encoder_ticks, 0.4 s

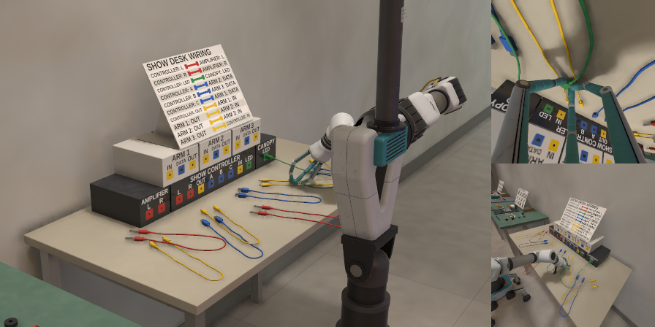R joints 49 92 -77 109 58 -28 -57, 555 -562 16, 59 3 -81, -6 100 0, 9, tips 0 -21 198, -3 2 198, -9 0 202. Torso joints 352. Base. Camera -625 1408 940, 54 -76 -35, -81 -58 1
2605,3092,1168,3288,2711,1733,1400,9,0,-21,198,-3,2,198,-9,0,202,352,0,0,2048

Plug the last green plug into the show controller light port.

2611,3099,1176,3298,2726,1720,1390,30,0,-2,192,-26,-15,185,27,-16,184,352,0,0,2048
